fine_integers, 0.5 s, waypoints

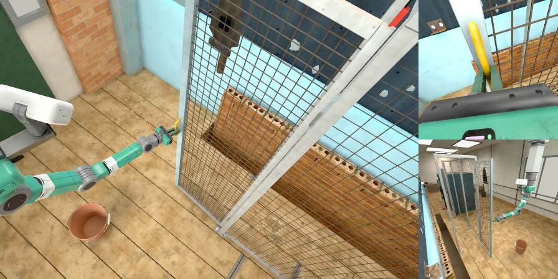R 776 7 1058, 98 -7 -20, -7 -100 0, 12. Base. Camera 221 -600 2349, 44 29 -85, 72 -68 14
77604,669,105799,23964,-801,19589,1183,0,0,0

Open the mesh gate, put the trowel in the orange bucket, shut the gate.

77628,2026,105808,24099,-690,19529,0,-5151,-932,-76
